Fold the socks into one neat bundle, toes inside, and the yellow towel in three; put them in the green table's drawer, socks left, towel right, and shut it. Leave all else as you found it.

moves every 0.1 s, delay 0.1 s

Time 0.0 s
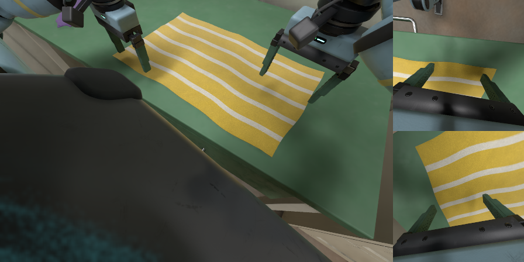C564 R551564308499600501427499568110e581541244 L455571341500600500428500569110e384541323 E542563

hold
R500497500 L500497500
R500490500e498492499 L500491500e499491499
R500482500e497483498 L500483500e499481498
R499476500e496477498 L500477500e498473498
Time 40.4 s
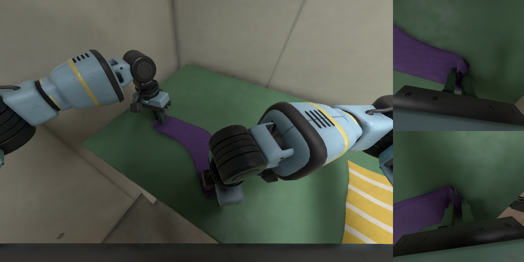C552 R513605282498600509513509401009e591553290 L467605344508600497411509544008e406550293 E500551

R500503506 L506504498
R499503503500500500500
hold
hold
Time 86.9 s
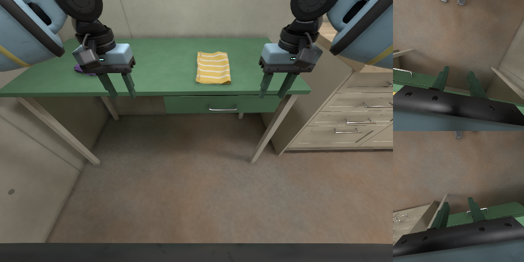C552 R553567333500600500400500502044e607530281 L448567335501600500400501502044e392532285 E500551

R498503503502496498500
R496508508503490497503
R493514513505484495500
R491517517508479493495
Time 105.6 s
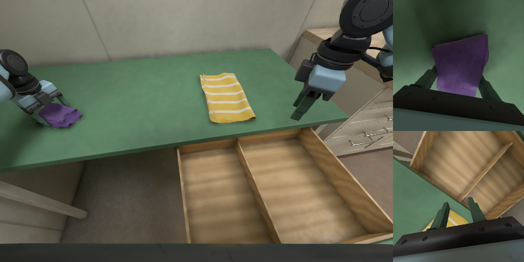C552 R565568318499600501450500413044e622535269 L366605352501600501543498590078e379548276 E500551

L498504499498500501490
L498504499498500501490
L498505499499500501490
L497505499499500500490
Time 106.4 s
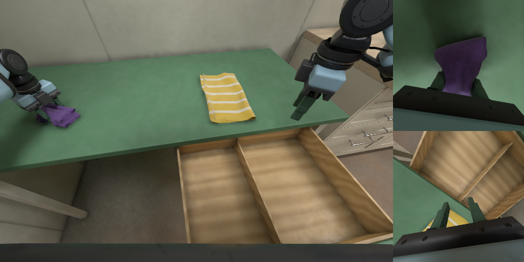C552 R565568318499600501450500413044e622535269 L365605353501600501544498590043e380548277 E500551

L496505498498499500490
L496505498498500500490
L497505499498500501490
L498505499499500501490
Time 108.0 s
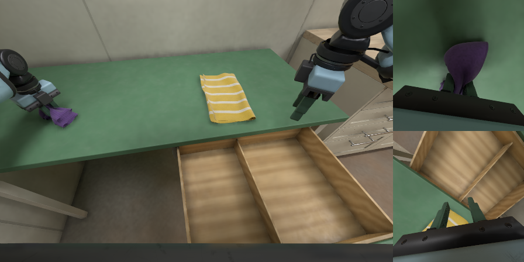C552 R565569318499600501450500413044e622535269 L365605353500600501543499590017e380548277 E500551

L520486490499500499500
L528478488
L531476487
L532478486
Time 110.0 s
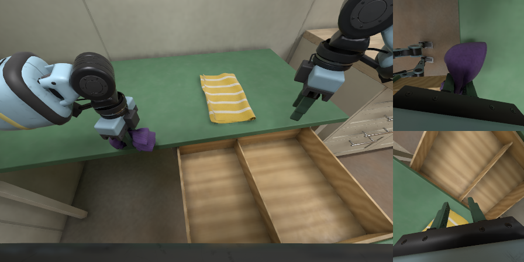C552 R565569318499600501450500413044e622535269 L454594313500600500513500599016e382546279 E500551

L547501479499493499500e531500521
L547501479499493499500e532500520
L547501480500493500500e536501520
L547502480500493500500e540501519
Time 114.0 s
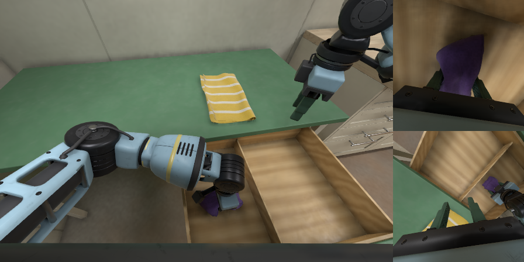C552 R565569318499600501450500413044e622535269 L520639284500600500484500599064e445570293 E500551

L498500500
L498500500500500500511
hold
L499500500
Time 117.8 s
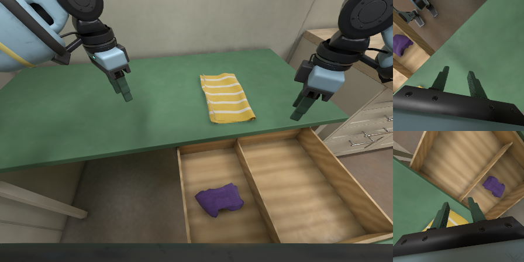C552 R565569318499600501450500413044e622535269 L448567336500600500430500572044e393533286 E500551

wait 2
B500497500
B500491501
B501483501
B501479501
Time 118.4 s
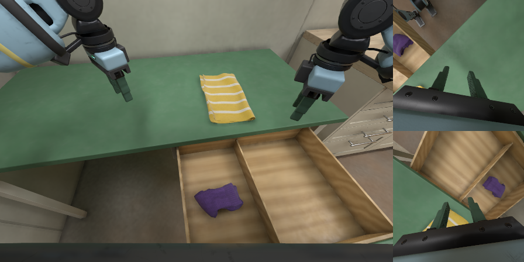C552 R566569318500600501450500413044e623535269 L448567336500600500430500572044e393533286 E500551

B501481501
B501488501
hold
hold
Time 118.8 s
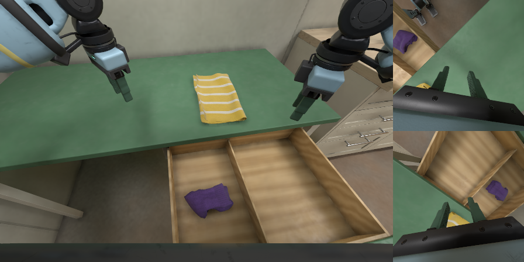C552 R565569318499600501450500413044e621535269 L448567336500600500430500572044e392533286 E500551

hold
hold
hold
hold
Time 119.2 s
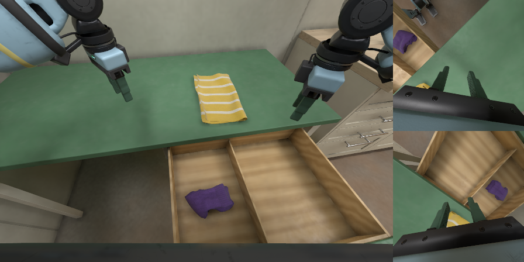C552 R565569318499600501450500413044e622535269 L448567336500600500430500572044e393533286 E500551

hold
R497503503500498500505 L508503501500503500504
R495506507501495500504 L517506503501506500503
R491510512501491501500 L529511505501509499500
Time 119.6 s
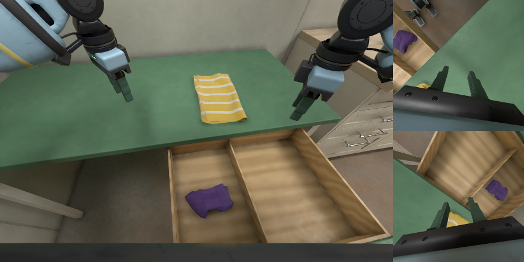C552 R565569319499600501451500413044e622535270 L449567336500600500432500573048e394534287 E500551

R488512515501489501500 L538514506502512499500
R486514517501488501500 L542515507502514499500
R486515517502487501503 L543515507502514499504
R486515517502487501500 L543516507502514499500e531503512
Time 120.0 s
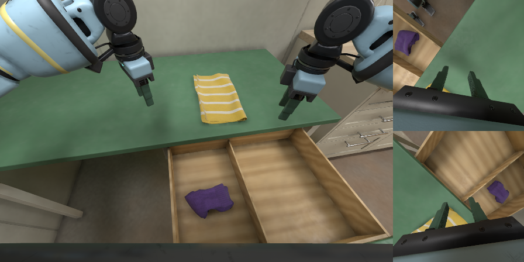C552 R560574325498600502465501406048e618538274 L464573338501600502445499584047e403536292 E500551

R486514517502488502500 L543516507502514499500
R486514517502488502500 L542515507502514499500
R486514517502487501504 L542515507503514499503
R486514516501487501500 L542516507503513499500
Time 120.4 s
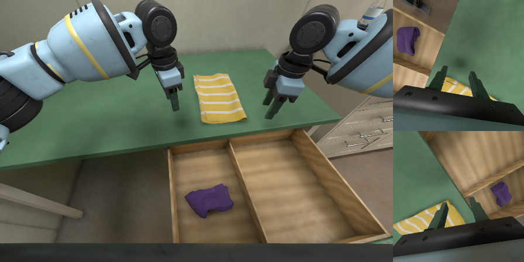C552 R554581333495600504484503401051e612541279 L484580341503600504464497593051e419539296 E500551

R485514517501488501500 L543516507502513499500
R486516517502489501500 L541517506502513499500
R486517517502490501500 L537517506502511499500e535505501
R486520517501494501500 L532520505501507499500e531505499
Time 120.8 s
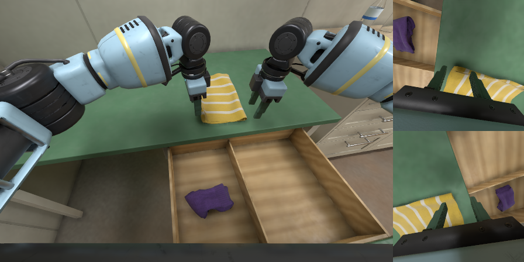C552 R548587340493600505503505400055e605544283 L502587344505600506484495599054e435542298 E500551

R487522516 L525522505501503499500
R490519512501499500500 L517519503
R493512509 L511512502
R496506504 L505506501
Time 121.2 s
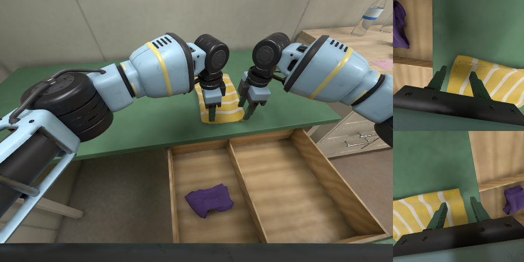C552 R542596347492600505509506401055e598548287 L514596345507600506491495599054e447545297 E500551

L502502500
hold
hold
R497507501e498500501 L498508501
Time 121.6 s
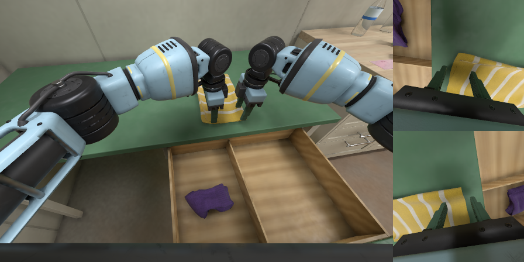C552 R541598348492600506509506401055e597549288 L515597346507600507491494599054e448546297 E500551

R494515502e495503502 L496516502
R495517502 L496517501
R497514501 L498513501
R499510500 L499511500
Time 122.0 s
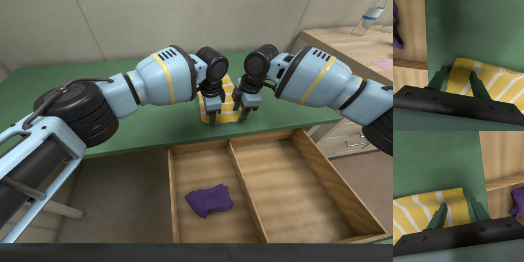C552 R540603349492600506509506401055e596550288 L514603346507600506490494599054e448549297 E500551

R500507500 L500507500
R500504500 L500503500
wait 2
L500503500
R500502500 L500504500
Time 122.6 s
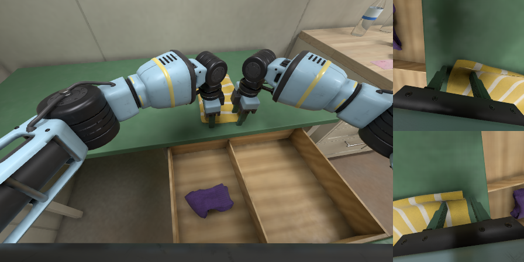C552 R539605349492600506509506401054e595552288 L514605346507600506490494599054e448551297 E500551

R500503502500500500489 L500504501500500500489
R500503504 L500504504
R499503507500500500485 L499504508501500500484
R499503508 L499503509
R499503507500500500490 L499504507500500501490
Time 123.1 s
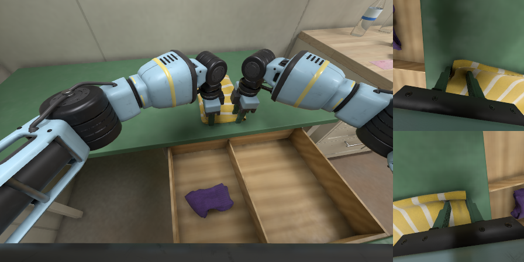C552 R539606351493600506509506401032e594552289 L514605348507600506491494599033e449551297 E500551

R499503507 L499504507
R500503506499500500490 L499504506500500500490
R500504507499500500490 L499504508500500500490
R500504506500500500493 L499504507500500500493
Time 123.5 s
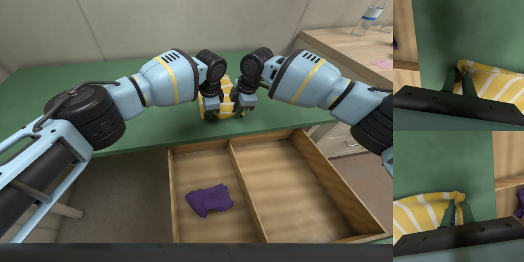C552 R539606353492600506509506401014e591552290 L514605350507600507491494599014e451550297 E500551

R500504506500500500493 L499504507500500500493
R500504506 L499504505
R500504504 L499504503
hold
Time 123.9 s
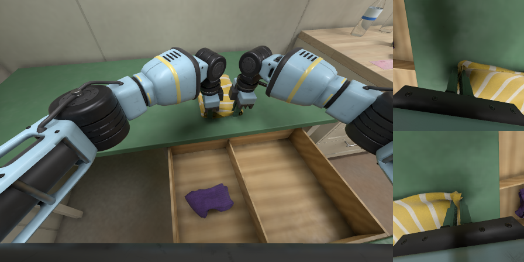C552 R538605356492600505509506401008e589552291 L514605352507600507491494599006e453550296 E500551

R500504501 L499504502
hold
hold
R498496499 L497497500
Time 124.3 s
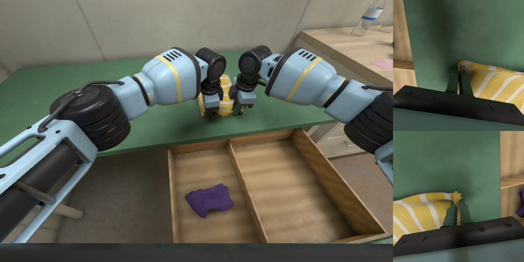C552 R538605356492600506509506401008e589551291 L514605353507600507491494599006e454550296 E500551

R496488498 L495488499
R494475496 L493475497
R492464493 L492464494
R491459492 L491460493
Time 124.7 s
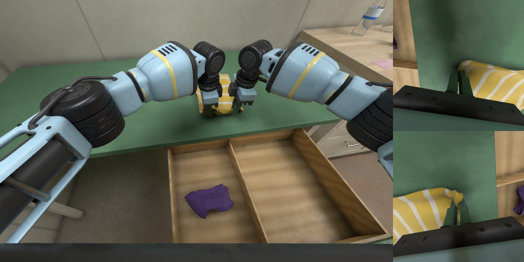C552 R537600354492600505509506401008e589549291 L512599352507600507491494599005e450547296 E500551

R490460492 L491460493
R488459491e496477502 L489459493499500500500e487477501
R487458490499501500500 L487458492
R485457488499502500500 L485456489499502500500
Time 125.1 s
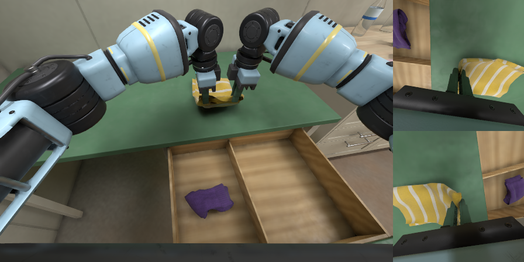C552 R532582351492600505509506401008e588540291 L507581349507600507491494599005e443539298 E500551

R483457486498503500500 L483457488498503500500
R481455485498503500500 L482456488498503500500
R482455485498503500500e485473500 L482455488498503500500e493489500
R481455485498503500500e485465496 L482454488498503500500e488473495
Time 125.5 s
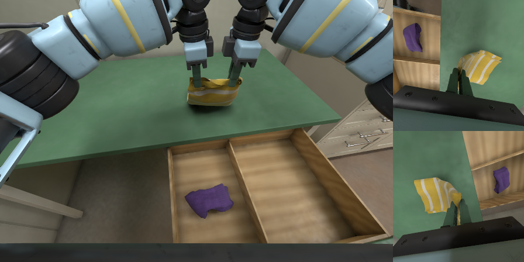C552 R525562345492600504505504400008e583531292 L500562344507600505494496600005e436530297 E500551

R482456485498503500500e484460494 L482456487497503501500e486459490
R482456485498503500500e482461492 L481455487498503501500e487456487
R482458486498503500500e481464490 L483459488498503500500e489462486
R486467489499502500500e484473492 L486467491498502500500e493473489
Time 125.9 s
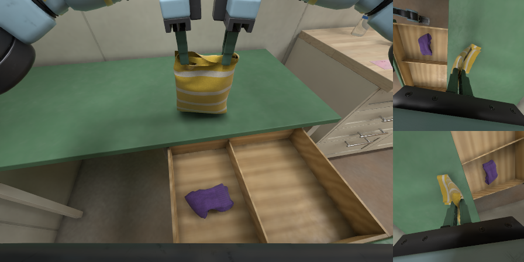C552 R517543338492600501500501400008e576514290 L492542338507600502499498600005e431515294 E500551

R491479493499501500500e489486495 L491478495
R496490498 L496490498
hold
L500500500
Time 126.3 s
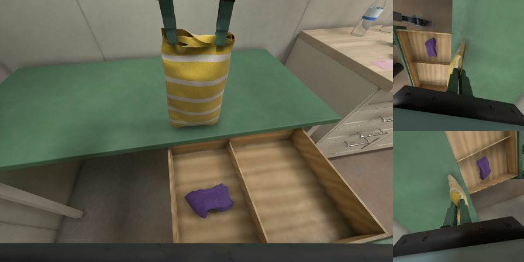C552 R512532335493600500498499400007e570507288 L488531335507600500501500600005e429507291 E500551

hold
hold
hold
hold
